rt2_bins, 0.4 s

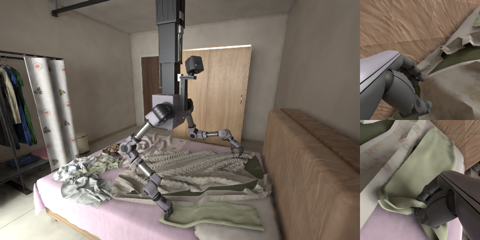R 127 -320 496, 3 1 -100, 97 24 4, 0, tips 15 45 121, 21 58 125, 5 57 125, -11 52 122, -29 53 109. L 513 327 717, 14 -6 -99, -92 36 -15, 41, tips 15 -19 125, 23 -74 126, 5 -75 125, -13 -75 121, -34 -76 109. Base. Camera 544 -1057 1380, -39 88 -25, 91 41 1

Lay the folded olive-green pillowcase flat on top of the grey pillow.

0 133 129 144 127 129 128 255 128 128 128 127 127 128 128 127 128 128 127 128 128 128 128 128 128 128 128 128 128 147 128 128 128 128 128 128 128 128 128 128 128 128 128 128 128 128 128 128
